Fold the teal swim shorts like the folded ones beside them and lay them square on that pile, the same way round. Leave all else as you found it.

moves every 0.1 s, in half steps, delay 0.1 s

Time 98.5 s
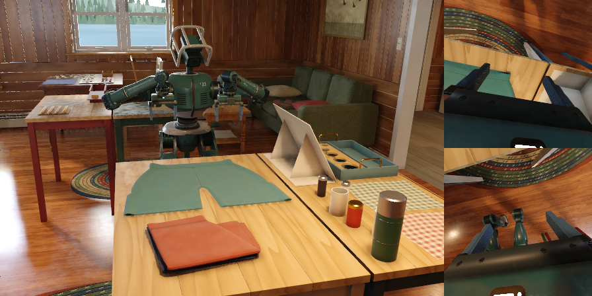C518 R423634756500600500403500476110e357612764 L508631741501600501597499526110e550607794

hold
R503486482496500498500e498480502
R507462453490500497500e496450504
R509444431484500497500e500428506
R511438425482500495500e507424508
R513440425482500495500e509428509
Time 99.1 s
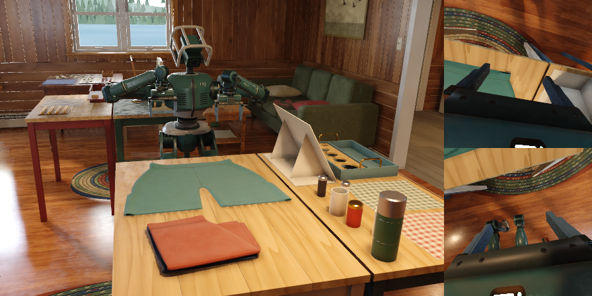C518 R425624744502600491403500476110e357599765 L508631741501600501597499526110e550607794

R513440425482500495500e513428511
R513440427480500495500e519438509
R511438427480500495500
R511438425482500495500
R509438423482500495500
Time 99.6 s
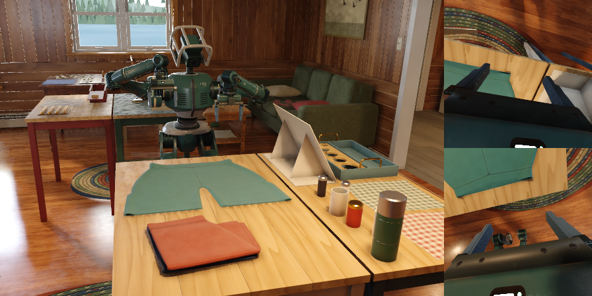C518 R428609725506597475403500476110e362586766 L508631741501600501597499526110e550607794

R511440425480500495500
R513440429480500495500
R515440431482500495500
R513440429482500497500
R511442427480500497500
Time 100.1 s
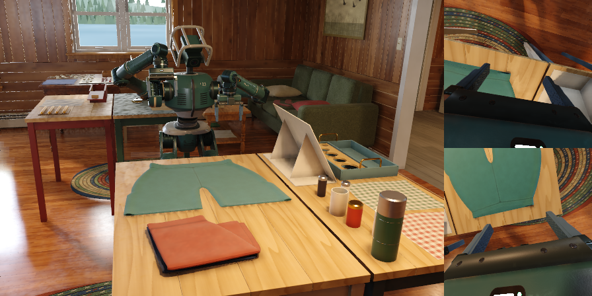C518 R431593706510591460403500476110e372580764 L508631741501600501597499526110e550607794

R511440425480500495500
R511438425482500495500
R511438425482500495500
R511438427480500495500
R511438429482500495500
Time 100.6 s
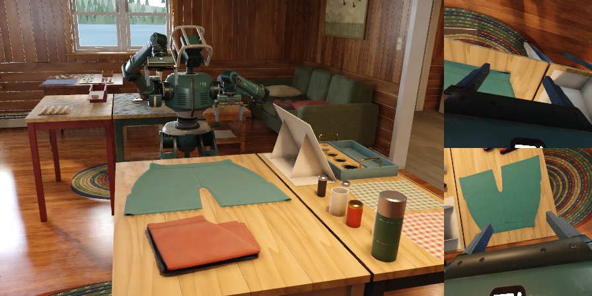C518 R434577687513583446403500476110e387573764 L508631741501600501597499526110e550607794

R510452443486500497500
R506476472
R501494490
R498500496498502500500
hold
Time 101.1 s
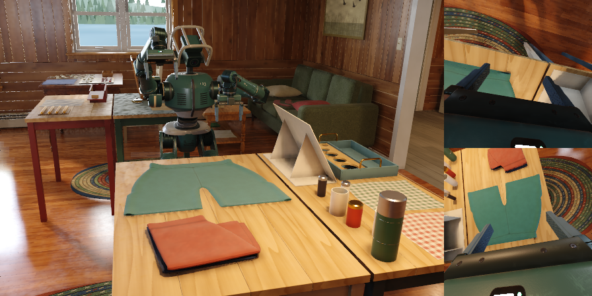C518 R435571679514579441403500476110e399570766 L508631741501600501597499526110e550607794

R502500500
R500498500 L500498500
R500488500e494486500 L500488500e500488500
R500472500e492470501 L500472500e500470500
R500454502e496456500 L500456500e500456500
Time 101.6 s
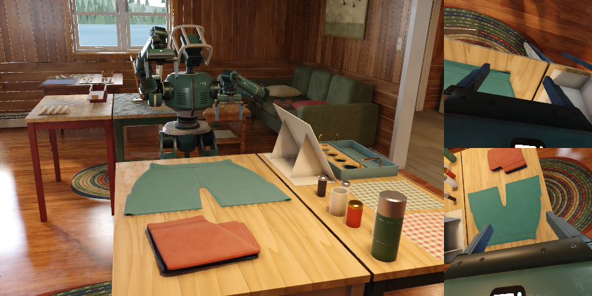C518 R435568679514579440403500477110e398567766 L508628741501600501597499526110e550604794

R500446500e506450504 L500446500e498450500
R502442500e514446505 L500442500e498446498
R500444500e514448505 L500444500e498446500
R500452500e502454502 L500452500e500452500
R500454498e498454500 L500454500e500454500
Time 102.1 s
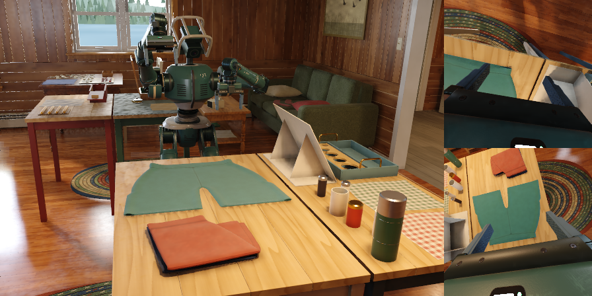C518 R435554679514579441403500477110e400554766 L508614741501600501597499526110e550591794

R500456498e496454500 L500456500e500456500
R500454500e496454500 L500454500e500454500
R500460500e486460497 L500462500e502458502
R500472500e481470493 L500474500e504466502
Re488486497 L500490500
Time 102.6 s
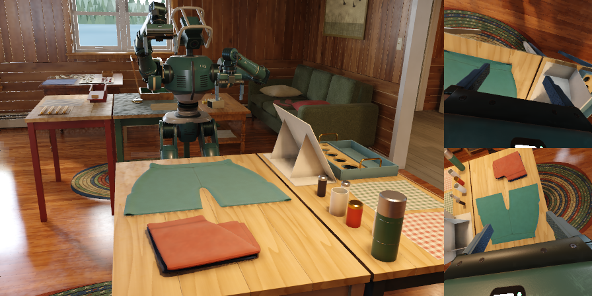C518 R435543679514579440403500477110e398543765 L508603741501600501597499525110e550580794

hold
hold
hold
hold
hold
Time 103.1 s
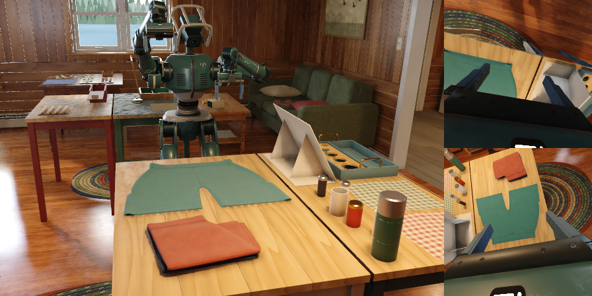C518 R435543679514579441403500477110e398543765 L508603741501600501597499526110e550580794

hold
B500498501
B500497502
B500496503
B500495504
B500493505
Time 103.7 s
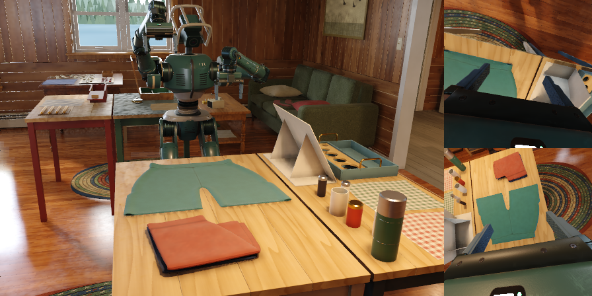C518 R435543679514579441403500476110e397542765 L508603741501600501596499526110e549580794

B500492505
B500491506
B500490507
B500489508
B500488508
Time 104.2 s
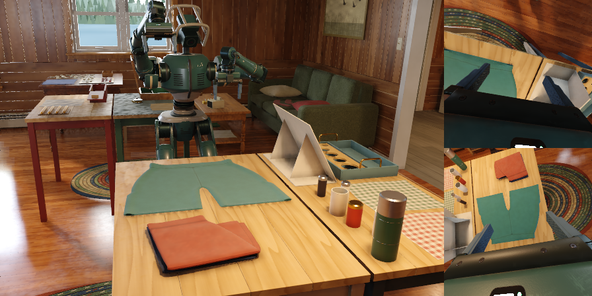C518 R434543677516579441404500474110e394542762 L506603741501600501596499529110e546580795

B500486509
B500485510
B500484511
B500484512
B500482513
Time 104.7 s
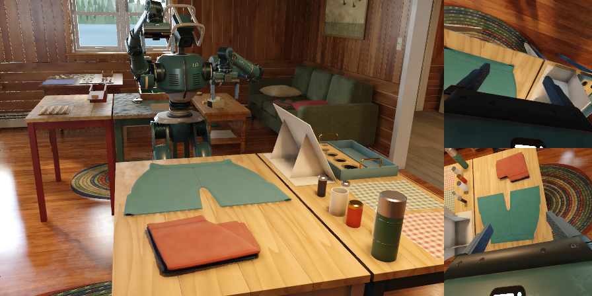C518 R433543675518579442405500470110e391542758 L502603741501600501595499532110e541580797

B500481513
B500480514
B500479515
B500478516
B500477516
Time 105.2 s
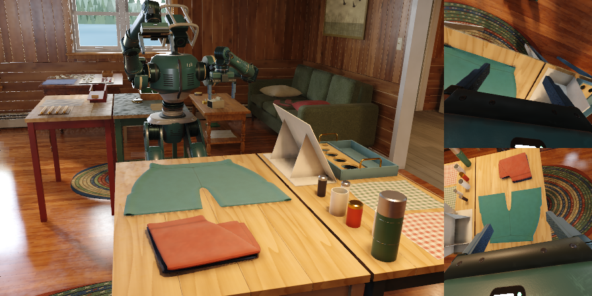C518 R433543672521579443406500465110e386542753 L498603742500600501593499537110e533580799

B500476516
B500474517
B500473518
B500473519
B500472520
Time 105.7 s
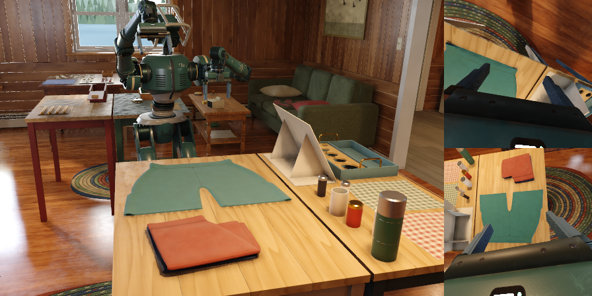C518 R431543668525579444409500459110e379542746 L492603742500600501590499543110e524580801

B500471520
B501470521
B501470521
B500469522
B500468522
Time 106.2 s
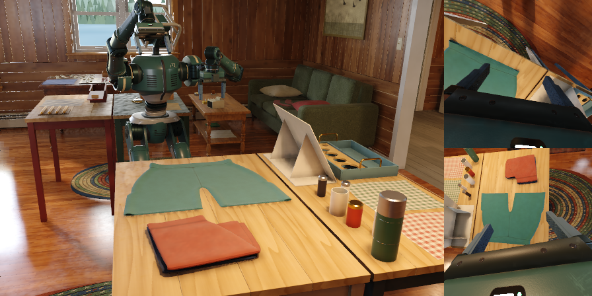C518 R431543663529579446412500452110e373542737 L486603741500600501587499550110e513580803

B500466523
B501466524
B500465524
B500465524
B500464525
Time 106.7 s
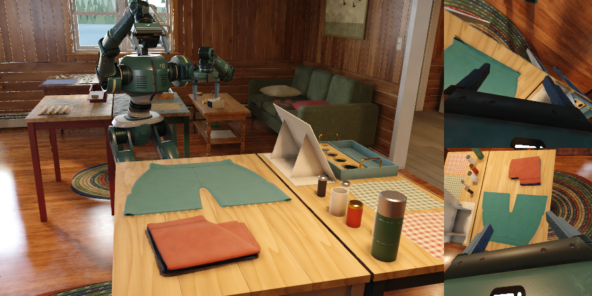C518 R430543657533579449416500445110e366542726 L479603740500600501582499557110e500580804

B501463526
B501463526
B501462526
B500462527
B500461527
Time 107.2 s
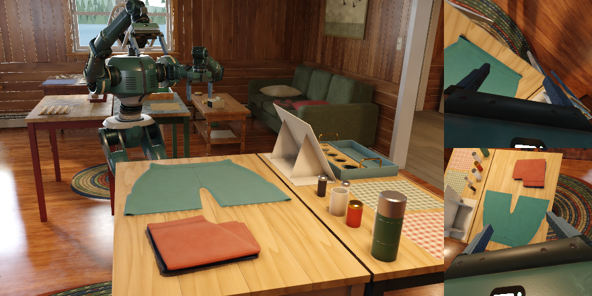C518 R431543651538579452422500437110e360542713 L471603738500600501577499564110e486580804

B501460528
B501460528
B501460528
B500459528
B500458529
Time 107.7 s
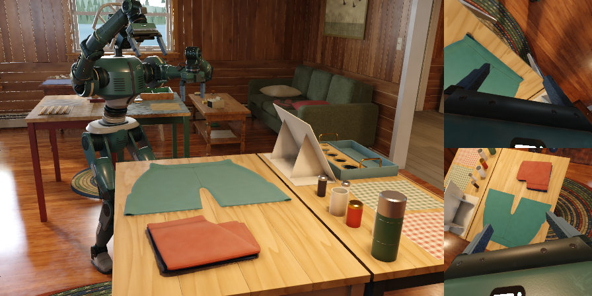C518 R432543645543579456429500430110e355542699 L463603735500600501570499572110e471580802

B501458529
B501458529
B501458529
B500457530
B501457530
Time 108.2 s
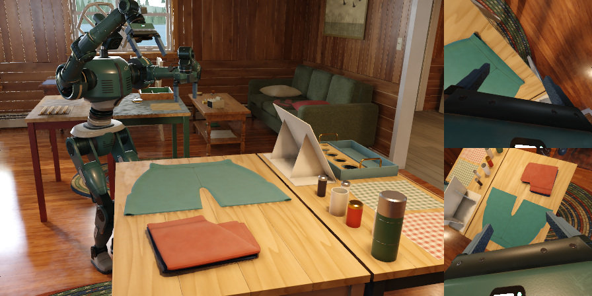C518 R433543638547579461437500423110e351542684 L454603731500600501562499579110e456580799

B501457530
B501457530
B500457530
B500457530
B501456530
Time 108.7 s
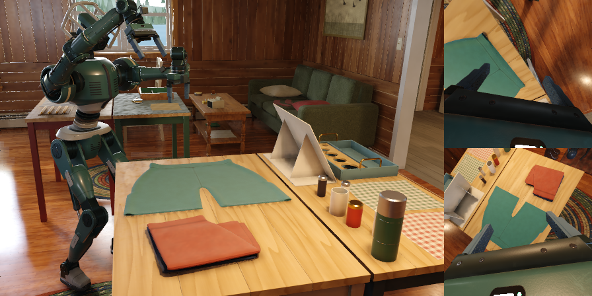C518 R435543631551579466445500416110e349542668 L446603726500600501553499585110e440580794

B501456530
B501456530
B501456530
B501456531
B501457531
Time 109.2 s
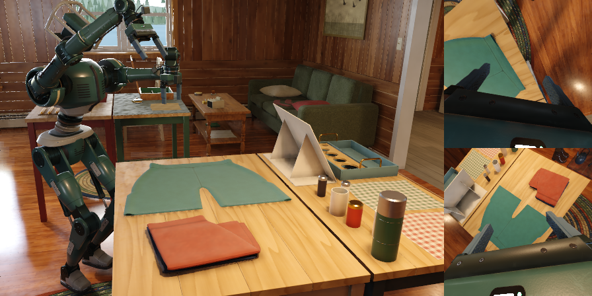C518 R438543624554579472455500411110e349542652 L439603720500600501543499590110e426580786

B500457530
B500457530
B501457530
B501457529
B501458529
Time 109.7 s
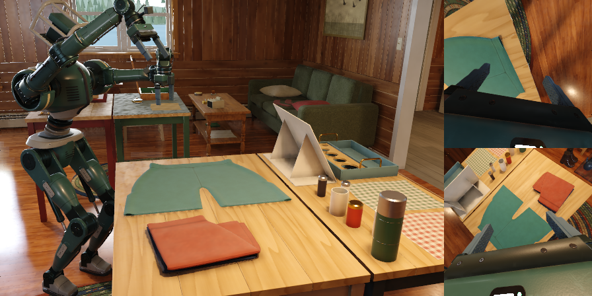C518 R442543618557579478465500406110e350542636 L432603713500600501533499594110e412580778

B501458529
B501458529
B500458529
B500459529
B501459528
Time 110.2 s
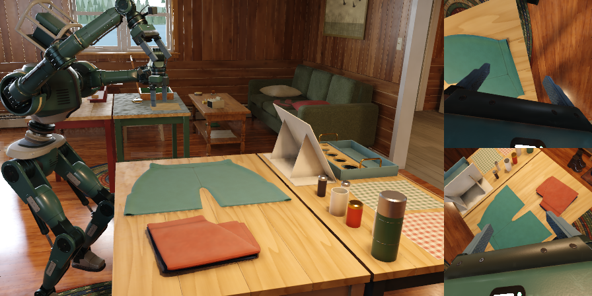C518 R446543613559579485475500403110e353542620 L426603706500600501523499597110e399580768

B501460528
B501460528
B500461528
B500461527
B500462526
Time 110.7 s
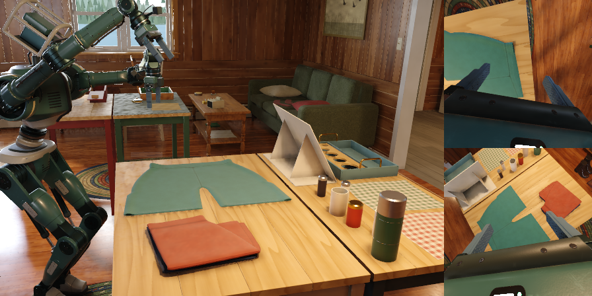C518 R451543608560579491485500401110e357542606 L422603699500600501513499599110e388580758

B501462526
B501463526
B501464525
B500464525
B500465524
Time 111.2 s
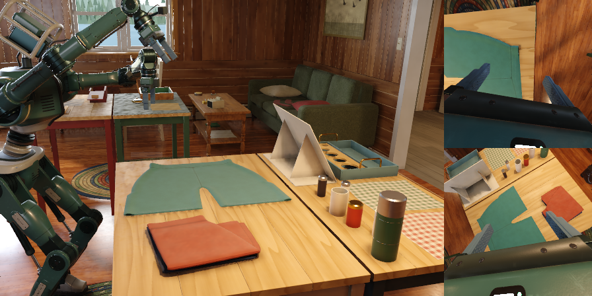C518 R456543604561579496494500400110e362542594 L418603692500600501504499600110e379580748

B500466524
B500466523
B500467523
B501468522
B501469522
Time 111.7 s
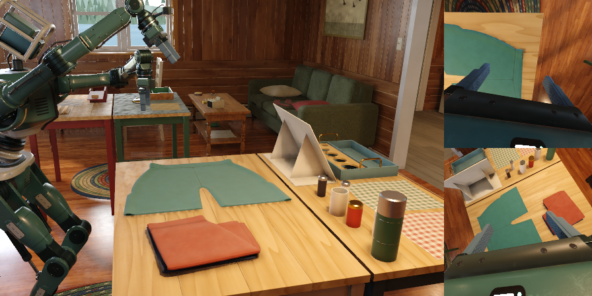C518 R460543601561579501503500400110e368542583 L415603685500600501495499600110e372580738

B500469521
B500470521
B500471520
B500473519
B500474518
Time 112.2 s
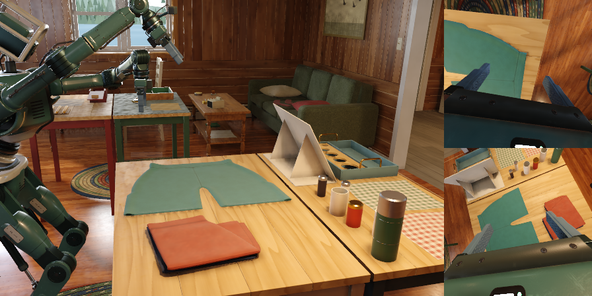C518 R464543598561579506510500401110e374542573 L413603679499600501488499599110e366580728

B500474518
B500475518
B500476517
B500477515
B500478515
